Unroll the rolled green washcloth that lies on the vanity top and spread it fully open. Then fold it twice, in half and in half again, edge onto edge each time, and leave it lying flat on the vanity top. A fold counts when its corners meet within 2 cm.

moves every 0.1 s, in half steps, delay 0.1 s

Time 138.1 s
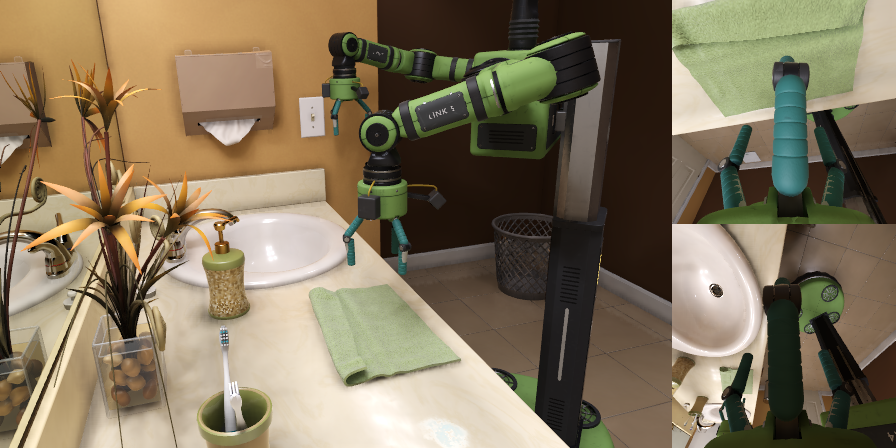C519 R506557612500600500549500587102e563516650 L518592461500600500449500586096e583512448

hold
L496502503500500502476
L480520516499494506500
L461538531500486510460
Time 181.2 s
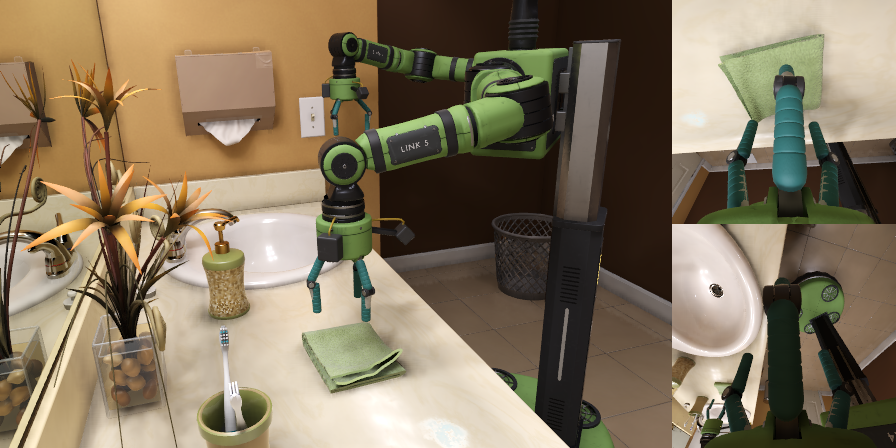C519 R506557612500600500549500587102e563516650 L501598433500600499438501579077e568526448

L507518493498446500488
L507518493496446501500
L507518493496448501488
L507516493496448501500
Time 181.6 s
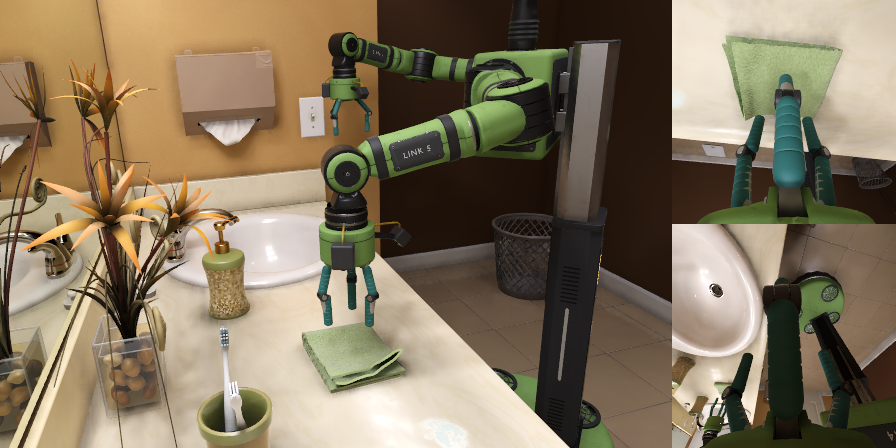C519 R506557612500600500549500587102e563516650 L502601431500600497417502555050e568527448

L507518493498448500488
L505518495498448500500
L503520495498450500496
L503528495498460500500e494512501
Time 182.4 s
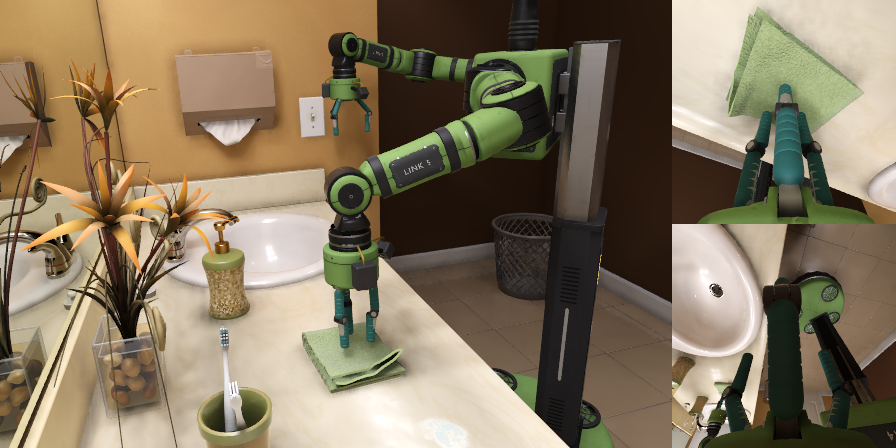C519 R506557612500600500549500587102e563516650 L504611430502600496402502517036e567529448

L505530485502500502531
L506514479
L510510476502500502540
L511512474502500500540
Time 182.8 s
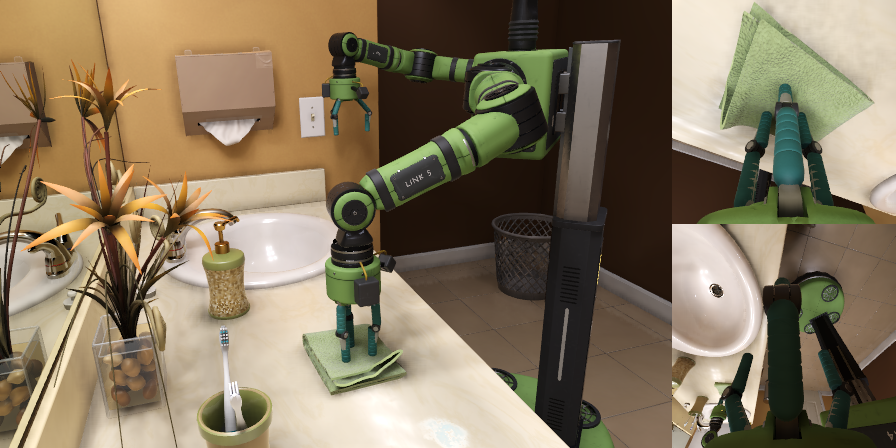C519 R506557613500600500549500587102e563516650 L504614428501600497401501517051e566530448

L508514476502500500539
L507512481
L505510485500500500509
L505508485
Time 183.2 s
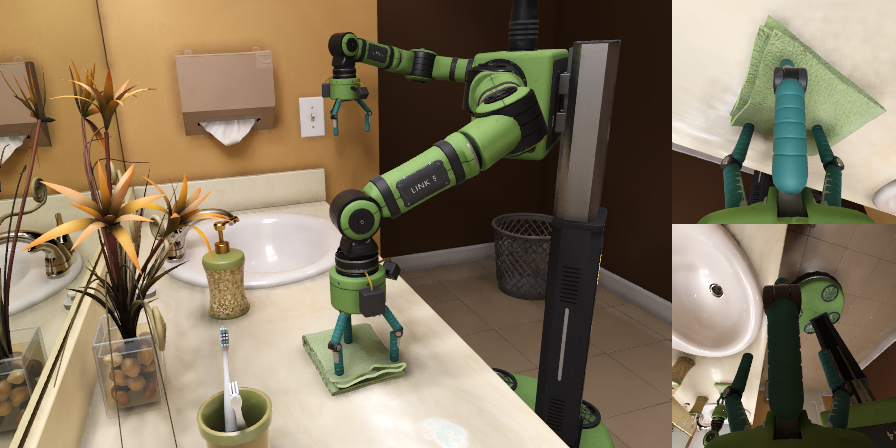C519 R506557612500600500549500587102e563516650 L506616424501600498401501517096e565531448

L506510487500500500506
L504510487502500502500
L502510489
L503508493504500501500
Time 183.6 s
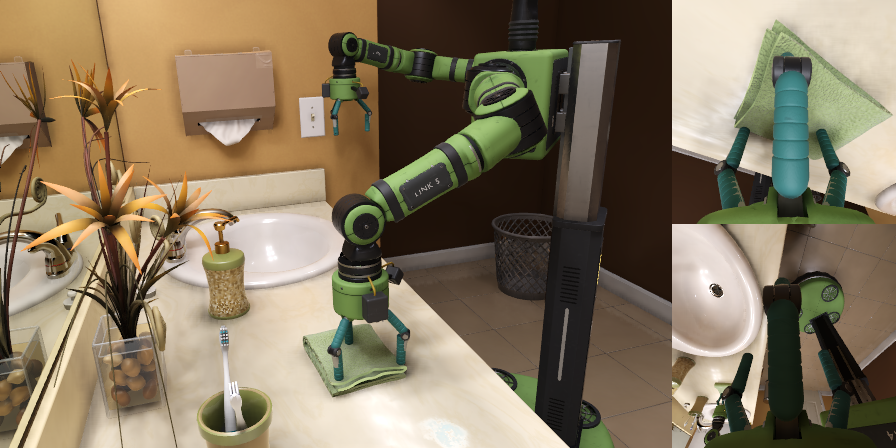C519 R506557612500600500549500587102e563516650 L506617423500600498402501517102e565531448

hold
hold
L502506498
L502508498
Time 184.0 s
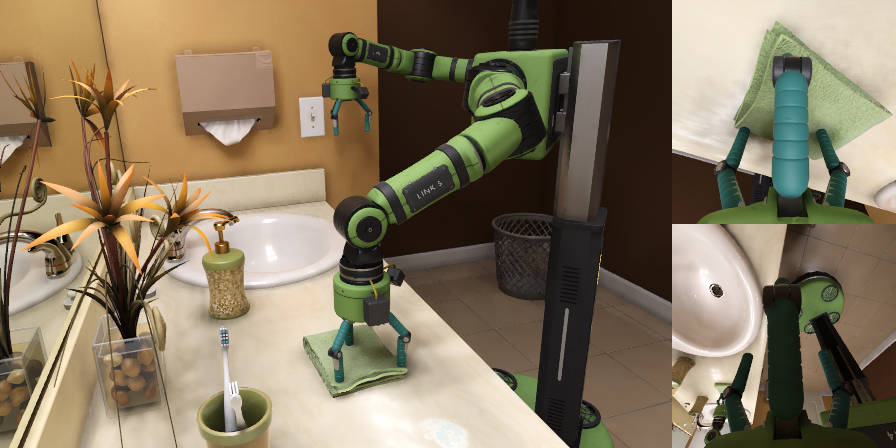C519 R506557613500600500549500587102e563516650 L506617422499600500402499517102e565532448

L502504498502500500500
L502482498
L502456500500502500500
L501436504500508498500
L498424513498520498497
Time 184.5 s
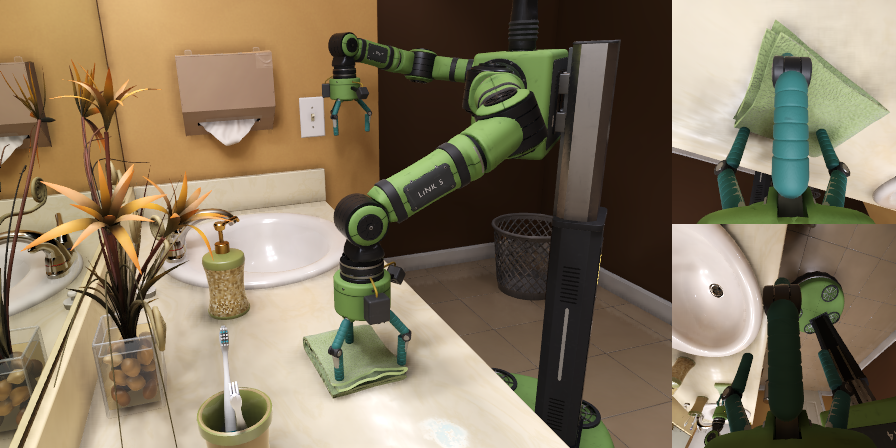C519 R506557612500600500549500587102e563516650 L507614422499600500402499518102e567531448

L500422520498532498500
L499426529500540500500
L497428531500546500500
L497434531500546500500e520488498
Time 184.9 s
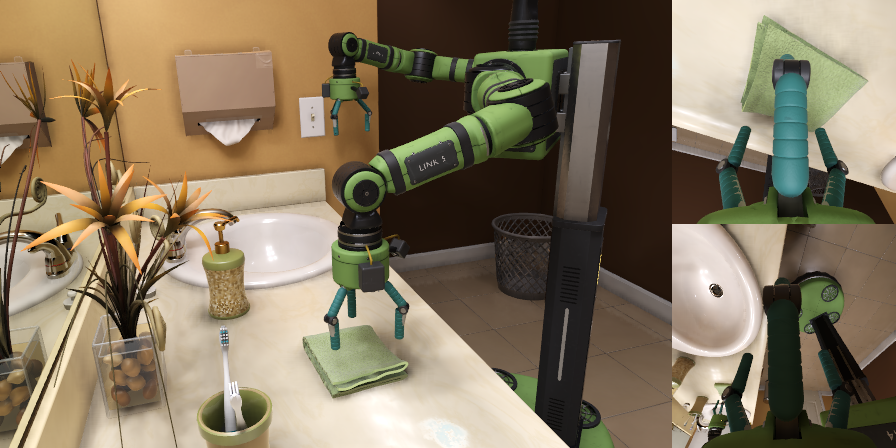C519 R506557612500600500549500587102e563516650 L506603425500600499405500530099e570527448

L498450523500536500500
hold
hold
hold
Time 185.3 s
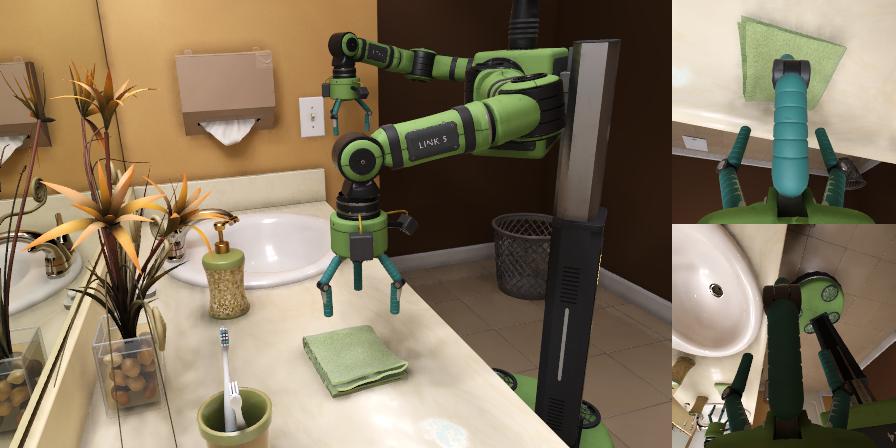C519 R506557612500600500549500587102e563516650 L506595429499600500413500550099e573526447

hold
L493512485500486500484
L487522472500472500467
L480532459500460500500
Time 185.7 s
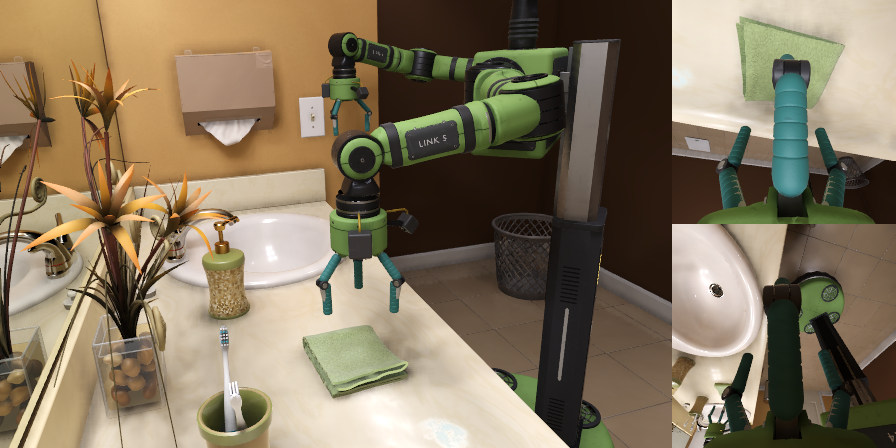C519 R506557612500600500549500587102e563516650 L506595428500600500413500550096e573526447

L476536456500454500469
L475538454500452500500
L477538453500452500477
L478538455500452500500
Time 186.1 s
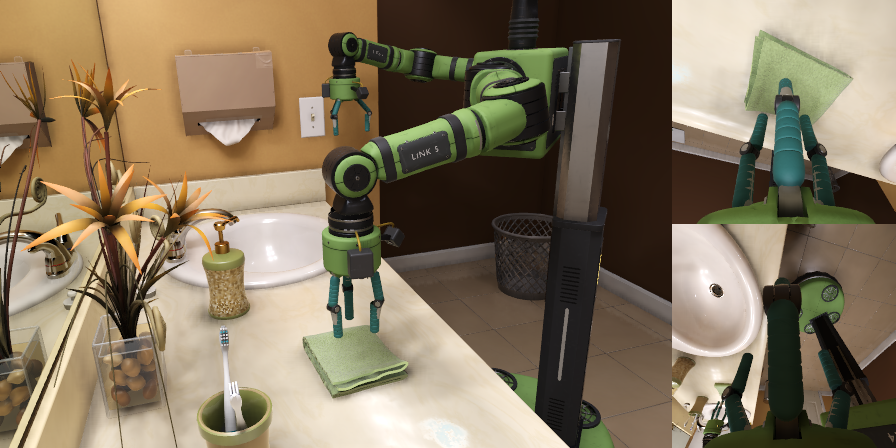C519 R506557612500600500549500587102e563516650 L502601421500600500403500526045e564528448

L480538457500454500489
L481542465498464500500
L487544472498474500500
L491548483
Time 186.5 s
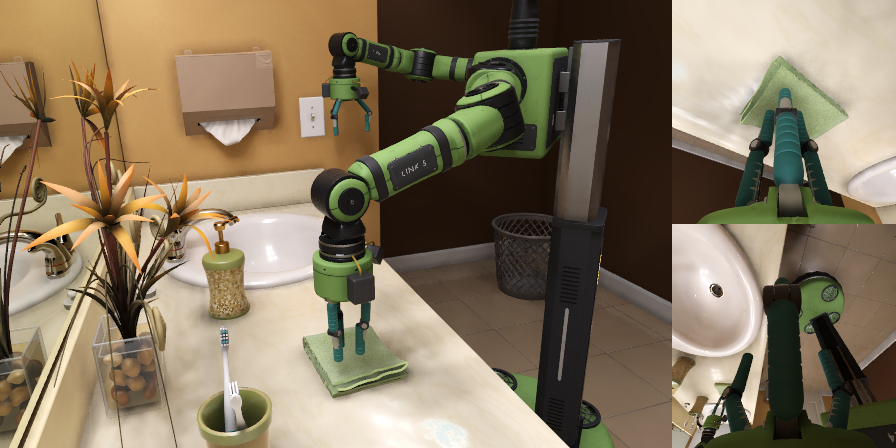C519 R506557612500600500549500587102e563516650 L499607415500600501400500503027e555530451

L496548491498492500496
L499536494
L499522496500496500495
hold
